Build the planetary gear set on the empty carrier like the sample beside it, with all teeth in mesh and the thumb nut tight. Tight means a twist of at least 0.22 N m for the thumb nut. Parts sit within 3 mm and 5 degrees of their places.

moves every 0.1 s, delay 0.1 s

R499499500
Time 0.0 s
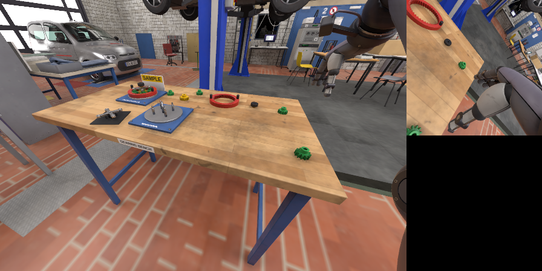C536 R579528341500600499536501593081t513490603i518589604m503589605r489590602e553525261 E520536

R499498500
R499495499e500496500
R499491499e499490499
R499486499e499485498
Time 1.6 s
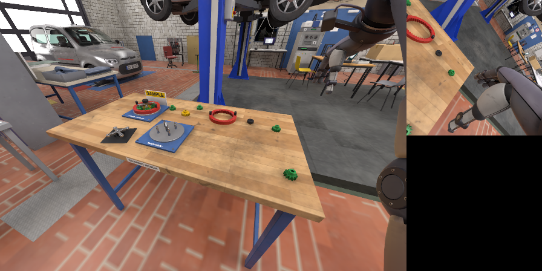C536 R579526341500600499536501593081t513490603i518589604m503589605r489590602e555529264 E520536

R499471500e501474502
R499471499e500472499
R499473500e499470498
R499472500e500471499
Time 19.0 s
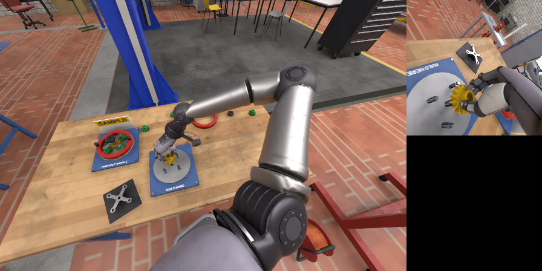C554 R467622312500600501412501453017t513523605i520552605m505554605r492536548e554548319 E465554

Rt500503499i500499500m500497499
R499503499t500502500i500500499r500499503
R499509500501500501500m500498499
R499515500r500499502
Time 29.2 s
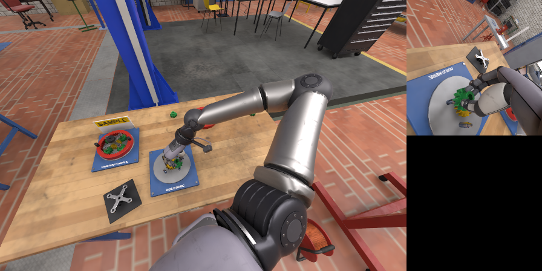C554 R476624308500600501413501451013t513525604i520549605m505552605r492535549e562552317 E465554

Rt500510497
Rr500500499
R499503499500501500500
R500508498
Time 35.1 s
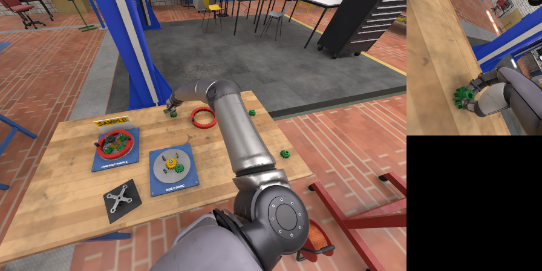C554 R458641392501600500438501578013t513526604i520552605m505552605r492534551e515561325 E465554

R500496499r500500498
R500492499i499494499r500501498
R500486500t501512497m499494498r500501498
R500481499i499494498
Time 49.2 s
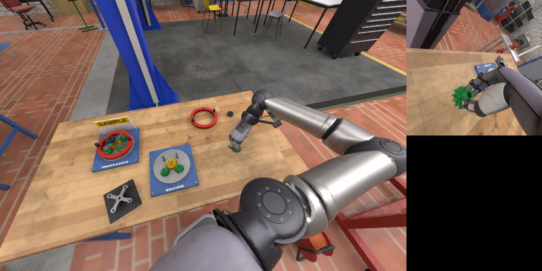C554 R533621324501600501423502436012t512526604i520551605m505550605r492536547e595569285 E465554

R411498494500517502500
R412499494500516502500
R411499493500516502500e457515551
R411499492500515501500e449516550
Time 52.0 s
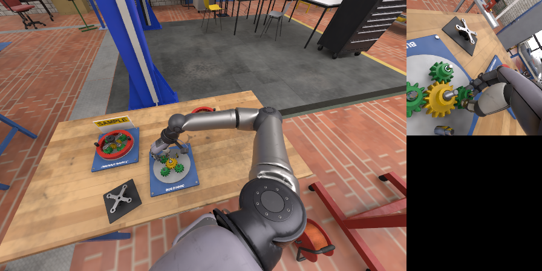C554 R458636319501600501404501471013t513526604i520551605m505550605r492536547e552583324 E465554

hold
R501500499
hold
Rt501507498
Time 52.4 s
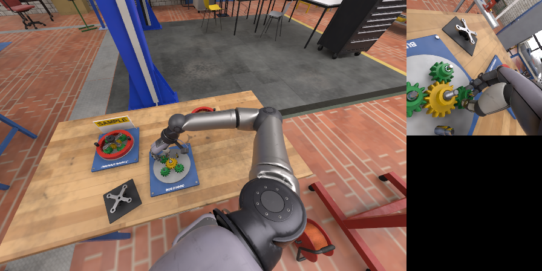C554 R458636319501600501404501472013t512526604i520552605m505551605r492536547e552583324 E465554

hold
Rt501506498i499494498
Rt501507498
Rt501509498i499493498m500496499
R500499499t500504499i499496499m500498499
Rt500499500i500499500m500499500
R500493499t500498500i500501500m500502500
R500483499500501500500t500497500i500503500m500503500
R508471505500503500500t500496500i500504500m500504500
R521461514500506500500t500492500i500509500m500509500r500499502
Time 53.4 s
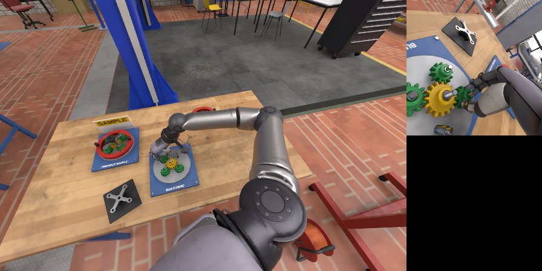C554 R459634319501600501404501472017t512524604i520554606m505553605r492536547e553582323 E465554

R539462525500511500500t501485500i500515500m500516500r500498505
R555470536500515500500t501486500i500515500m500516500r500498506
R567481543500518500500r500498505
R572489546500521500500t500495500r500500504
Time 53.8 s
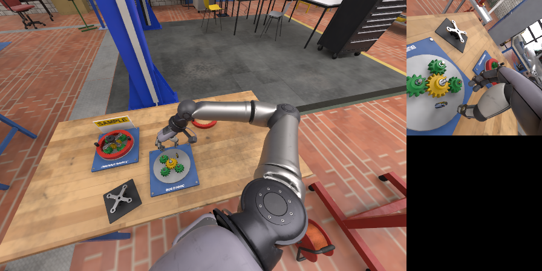C554 R469623326501600501402501482043t512512604i520567606m505567606r492534551e564577319 E465554

R573494548500523500500r500500503
R573499548500525500500
R573500549500527499500
R574500550500528499500
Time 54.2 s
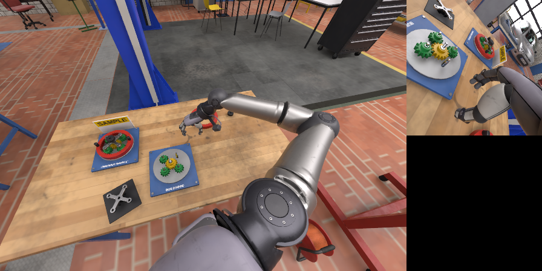C554 R493620342500600500400500508052t512507604i520572606m505572605r492534555e580573307 E465554

R574501550500528499500e522493472
R573501549500528499500
R573502549500528499500
R573501549500528499500
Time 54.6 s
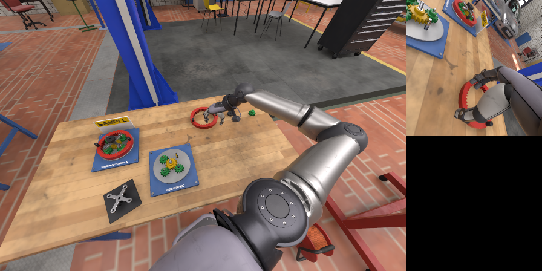C554 R518621358501600500408501539053t512507604i520572606m505572605r492534555e588572297 E465554

R574501549501528500500
R574500549501527500500
R575502548501526500500
R574503549500524499500
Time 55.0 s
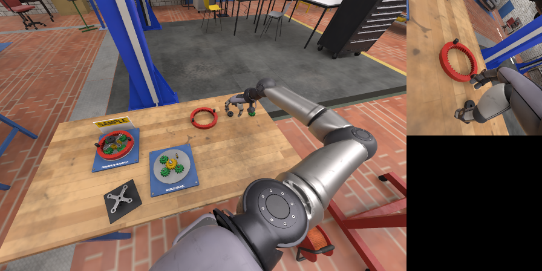C554 R542622375500600500425501566053t512507604i520572606m505572605r492534555e590573294 E465554

R570510547500521499500
R563520544501518499500
R550528535501515499500e479509526
R533531523501511499500e483511521
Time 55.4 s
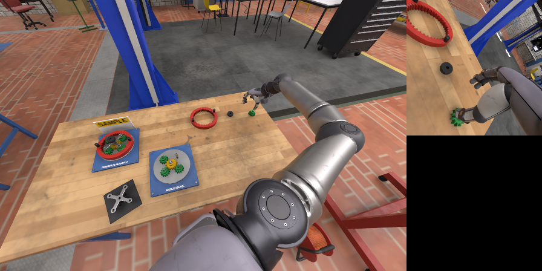C554 R566626390500600499444501583053t512507604i520572606m505572605r492534555e586573300 E465554

R518526512501507499500
R507516505
hold
hold
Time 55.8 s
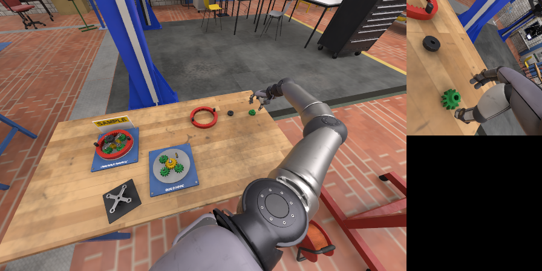C554 R575633396500600499452501588053t512507604i520572606m505572605r492534555e582575305 E465554

hold
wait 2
R498499499
R497499499
hold
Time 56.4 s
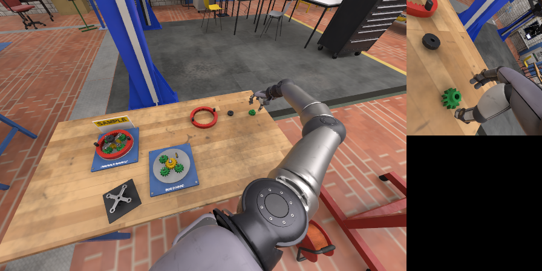C554 R575634396501600500452501588053t512507604i520572606m505572605r492534555e582575305 E465554

hold
hold
R497505497t500505500i500497500m500496500
R495512495t500512500i500489500m500488500
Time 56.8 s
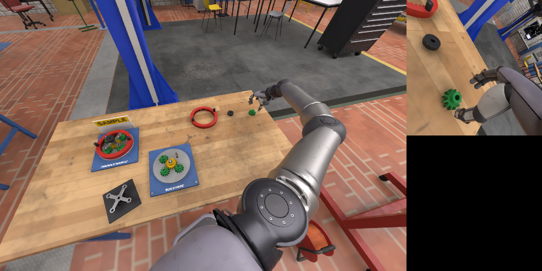C554 R575634396501600500453501588053t512507604i520572606m505572605r492534555e582575305 E465554

R495517494t500512500m500488500
R497517495t500511500i500489500m500488500
R498514496t500510500i500488500m500489500
R498509498t500509500i500493500m500494500
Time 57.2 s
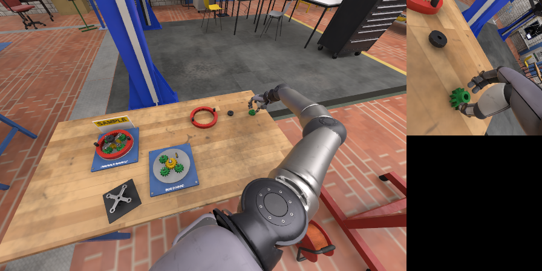C554 R574639395501600500453501588027t512519605i520560606m505559606r492534555e582575305 E465554

Rt500503500i500493500m500494500
Rt500503500
Rt501503499i499496499m500498499
Rt501509497i499495498m500496498r500500498
Rt502514495i499493497m500494496
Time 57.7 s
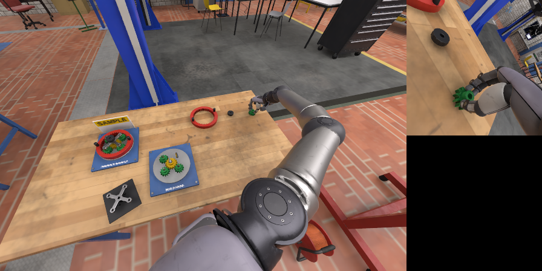C554 R574641395501600500453500588015t512524604i520552606m505552605r492534555e582576305 E465554

Rr500500497
Rt501514496m500494497
Ri499493498m500493498r500500498
Rt501514496r500500498
R499499499
R499497499r500500498
R500493499
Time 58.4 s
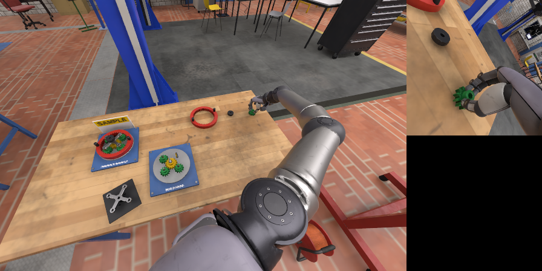C554 R574641395501600500453501588013t513526604i520551605m505552605r492534551e582576305 E465554

R500486499i498493498r500500498
R500481499
R499484499
Rr500501499
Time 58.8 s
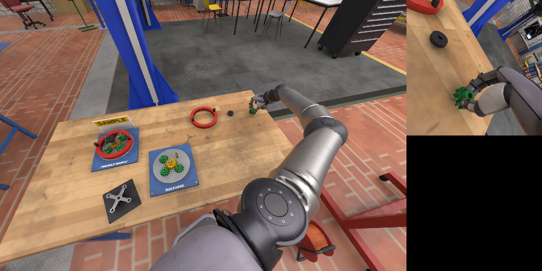C554 R574638395501600500452501588013t513526604i520551605m505551605r492534549e583575304 E465554

hold
hold
hold
R498488498500498500500t501513496r500501499
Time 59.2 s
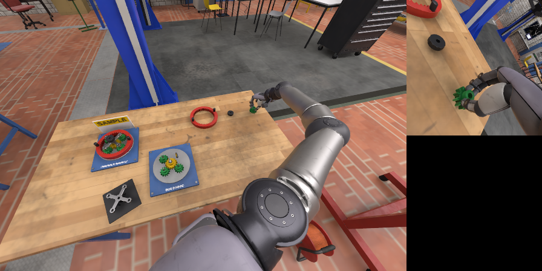C554 R574636395501600500452501588013t513526604i520551605m505551605r492535548e583575304 E465554

R494477496500496500500
R482465487500492500500
R468461476500487500500
R452465464500482500500
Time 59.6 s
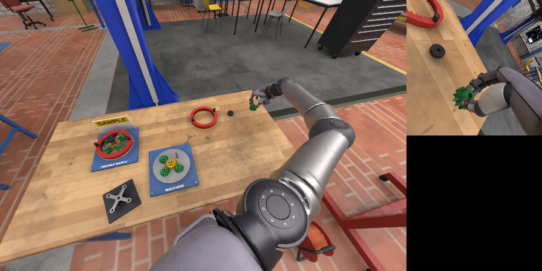C554 R571628392501600500447501585013t513526604i520551605m505551605r492536547e585574302 E465554

R441473456500479500500
R434484451500475500500
R431493449500473500500
R431498449499470500500
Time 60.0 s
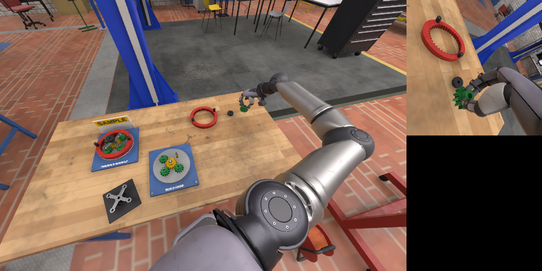C554 R552620379501600501428500570013t513526604i520551605m505551605r492536547e590573294 E465554

R432500449499469500500
R432500450499468500500
R431499451499467500500
R429499451499467500500
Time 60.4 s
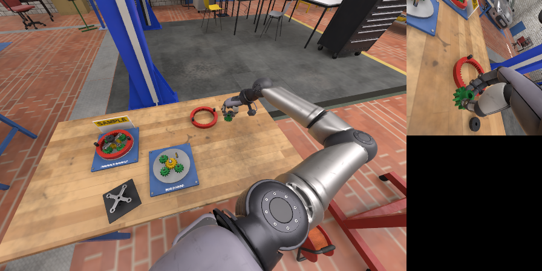C554 R530620363501600501409501541013t513526604i520551605m505551605r492536547e591574293 E465554

R429499450499468501500
R428500449500469501500
R429501448500470501500
R430500447500472500500
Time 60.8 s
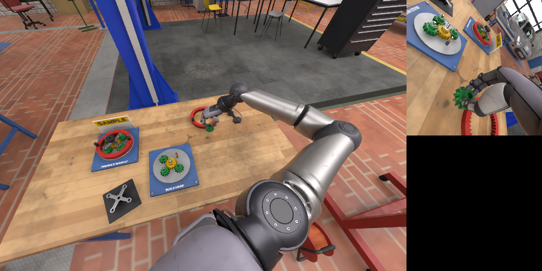C554 R506620347501600501400501505013t513526604i520551605m505551605r492536547e586573300 E465554

R432500448500474500500
R435502450499477500500
R440504454499481500500
R452508463500486501500
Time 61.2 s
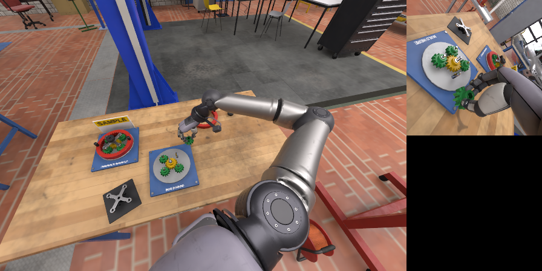C554 R484620331501600501403501476013t513526604i520551605m505551605r492536547e576572311 E465554

R465510473500490501500
R480508484
hold
hold
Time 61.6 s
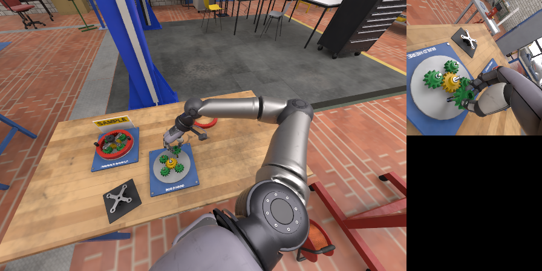C554 R473623323500600501406501466013t513526604i520551605m505551605r492536547e566571318 E465554

hold
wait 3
R500500499t500512496i499494498
hold
hold
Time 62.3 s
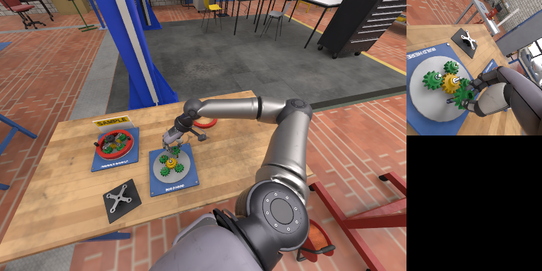C554 R473624322500600501406500465013t512526604i520551605m505551605r492536547e565571319 E465554

R500505498500499500500
R500511498
R499515498501499500500
R498517499
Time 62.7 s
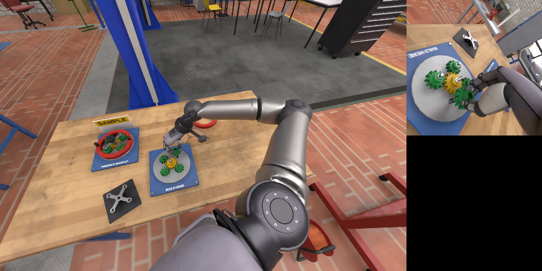C554 R473626322500600501406500465013t512526604i520551605m505551605r492536547e565572319 E465554

R499518499
R499519498
R500518498
R500517498
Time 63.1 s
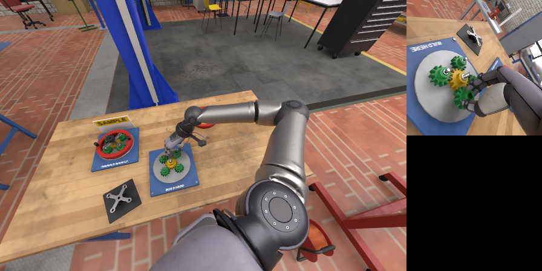C554 R473632322500600501407501464013t512526604i520551605m505551605r492536547e564573319 E465554

R500512499
hold
hold
hold
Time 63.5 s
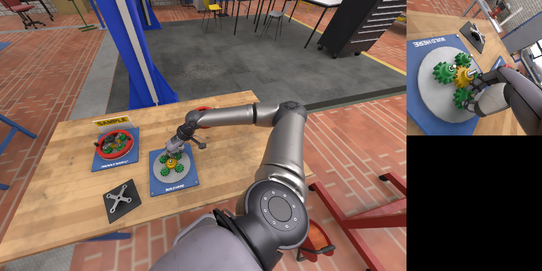C554 R473636322500600502407500464013t512526604i520551605m505551605r492536547e564574319 E465554

Rt501506498i500497499m500497498
R500498499t501500500i500500501m500499500
R500489500500501500500t500499500i500502500m500502500
R503478504500503500500t500497500i500503500m500503500
R511472520501512500500t500496500i500504499m500504500
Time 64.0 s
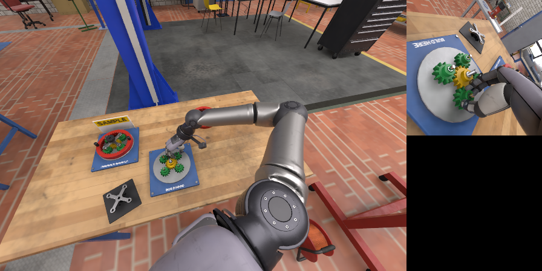C554 R473634322500600501406500465016t512524604i520552606m505553606r492536547e564574319 E465554

R522472539501523499500t500492500i500509500m500509500r500499502
R531479557502536498500t500485500i499517500m500516500r500499504
R536486567502546498500t500486500i499516500m500516500r500498505
R537493570502552497500r500499505
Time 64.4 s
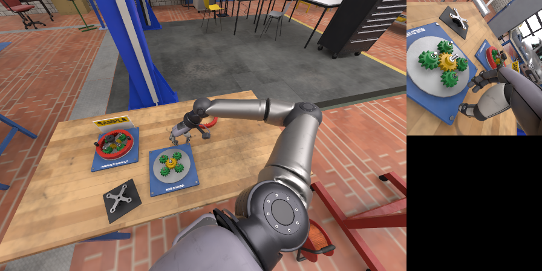C554 R480626335502600503400502492038t512514604i520565606m505565606r492535550e570571316 E465554

R536496569502554497500i500504500r500499505
R536498569502554496500m500501500
R535500571502554496500e497501503
R535504572501551497500e489502509
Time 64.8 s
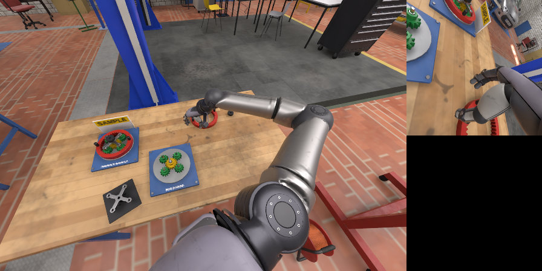C554 R493625358507600501414506551052t512507604i520572606m505572605r492533555e575571312 E465554

R534509570501546497500e484502512
R528514556501536497500
R520517538501524498500
R511514520501513499500
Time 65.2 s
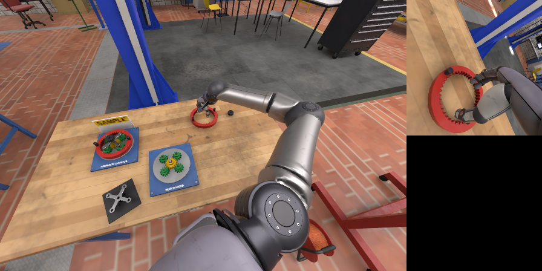C554 R503628379510599497449508586053t512507604i520572606m505572605r492534555e571571315 E465554

R505508508501506499500
hold
hold
hold
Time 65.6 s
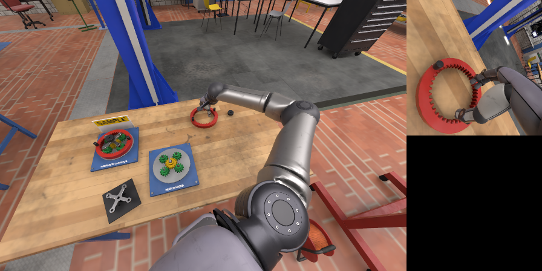C554 R506630383510599496456508590053t512507604i520572606m505572605r492534555e569571316 E465554

Rt501506501i498505500m498506500
Ri498506499m498507500
Ri499507499m499507500
Ri500507499m500507500
Ri500507499m500507500
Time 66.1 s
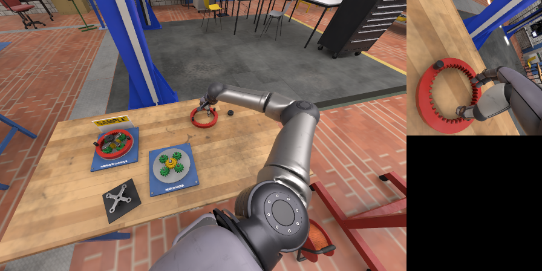C554 R505631383510599497456508590053t513512605i518577605m503578606r492534555e569571316 E465554

Ri500507499m500507500
Ri500507498m500507499
Ri501507498m500507499
Ri501507498m500507499
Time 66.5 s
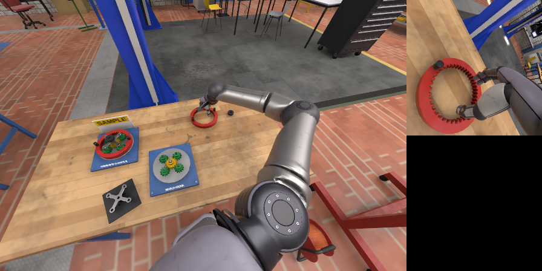C554 R505631383510599497456508590061t513513605i518586604m504586605r492534555e569571316 E465554

Ri501507498m500507499
Ri500507497m500507498
Ri500507497m500507498
Ri500507497m500507498
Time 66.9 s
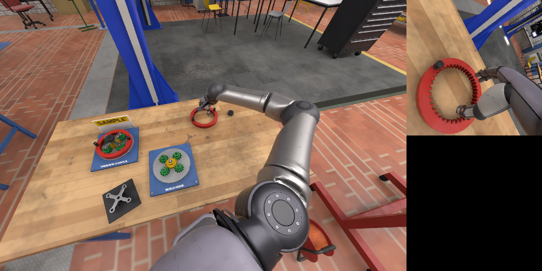C554 R505631383510599497456508590069t513513605i519594601m503595604r492534555e569571316 E465554

Ri501506497m500506498
R499503499i501510495m500508498
R498509497500500501500m500507498
R498516496m500506498
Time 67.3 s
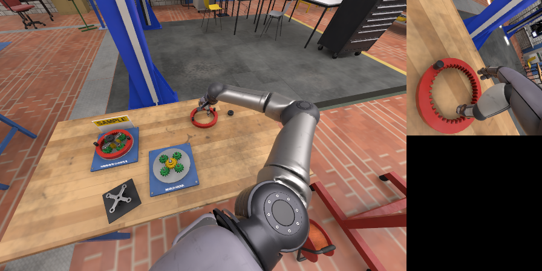C554 R505631383510599497456508590077t513513605i520603597m503603602r492534555e569571316 E465554

R498520496
R499522497
R499522498m500501500
R499520498
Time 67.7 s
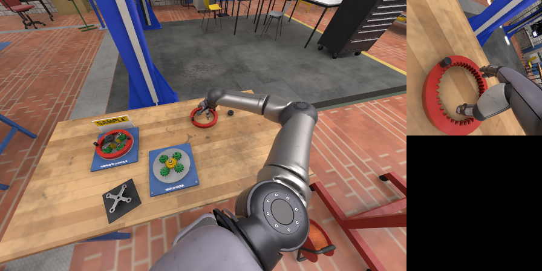C554 R505637382510599497456507590081t513513605i520608594m503609600r492534555e568572317 E465554

R499515499
R499510499500500500500
R500505499
hold
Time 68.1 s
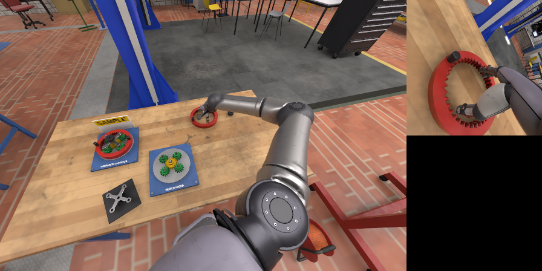C554 R505643382510599497456507590081t513513605i520608594m503610600r492534555e567573318 E465554

hold
hold
Rt500495499
Rt498484500
Rt497482499
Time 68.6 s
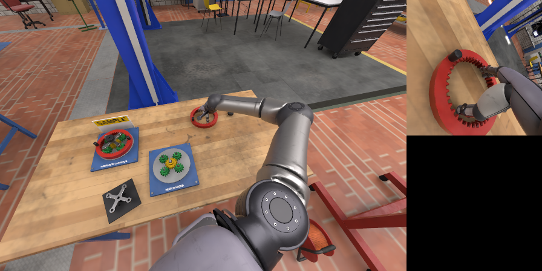C554 R505643381510599496456508590081t513512605i520608594m503610600r492534555e567574318 E465554

Rt497479497
Rt498475494i500502499
Rt500472492i500505497m500504498
Rt504472491i501509494m499508496
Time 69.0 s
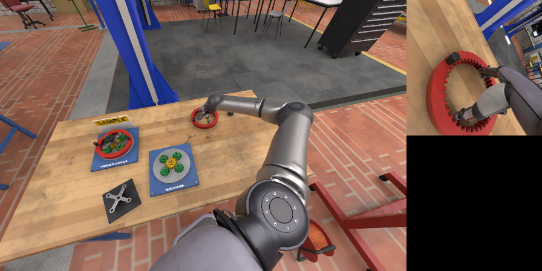C554 R505643382509599496456507590081t510503605i520605596m504606602r492534555e567574317 E465554

Rt507472489i501511491m499513492
Rt508472488m498517489
Rt507469486i501511492m498517490
hold
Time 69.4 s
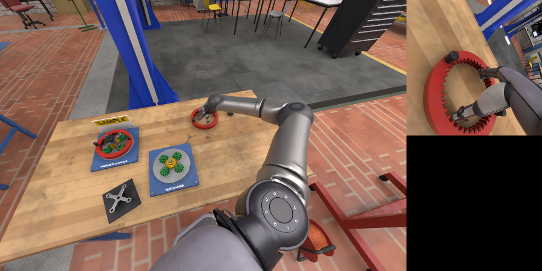C554 R505643381509599497456507590081t515501606i520603597m504604603r492534555e567574317 E465554

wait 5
R499498499
hold
hold
R499495499
R499491499
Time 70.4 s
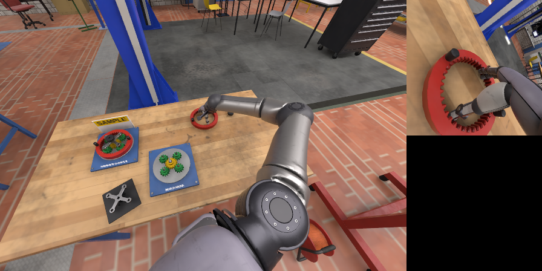C554 R505643381509599496456507590081t518500606i520604596m504604603r492534555e567574317 E465554

R499485499
R499481499
R499484499
R499488499
